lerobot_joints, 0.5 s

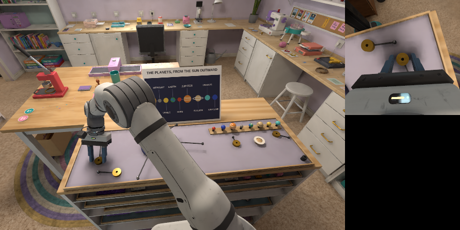R joints -39 49 81 24 72 39, 444 421 27, -49 10 -87, 20 98 0, 47. Torso joints 520. Base. Camera 7 141 658, 73 -8 -67, -11 -99 0
{"j1.pos": -39.0, "j2.pos": 48.5, "j3.pos": 81.1, "j4.pos": 24.0, "j5.pos": 72.0, "j6.pos": 38.7, "grip.pos": 42, "t1.pos": 520.5, "forward.pos": 0.0, "left.pos": 0.0, "turn_left.pos": 0.0}

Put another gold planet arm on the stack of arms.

{"j1.pos": -38.9, "j2.pos": 48.6, "j3.pos": 81.3, "j4.pos": 24.0, "j5.pos": 71.8, "j6.pos": 38.6, "grip.pos": 6, "t1.pos": 520.5, "forward.pos": 0.0, "left.pos": 0.0, "turn_left.pos": 0.0}
